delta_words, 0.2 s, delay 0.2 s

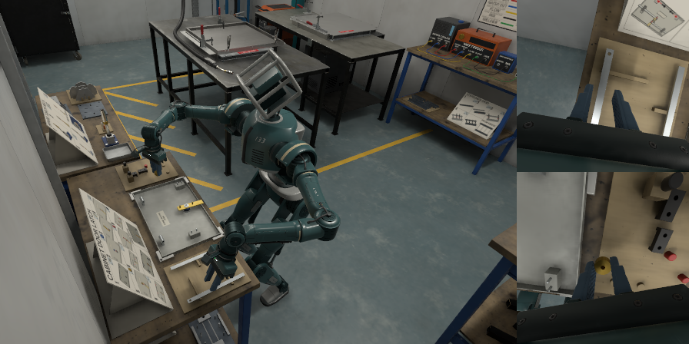R -414 993 1239, 0 100 0, -81 0 58, 24. L -102 988 659, -35 91 -22, -54 0 84, 31. Base. Camera 1055, 3 62 79, 100 -5 0

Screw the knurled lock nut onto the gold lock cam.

R right 37 up 15 near 41 ccw 17 close 23 L right 0 B500500500
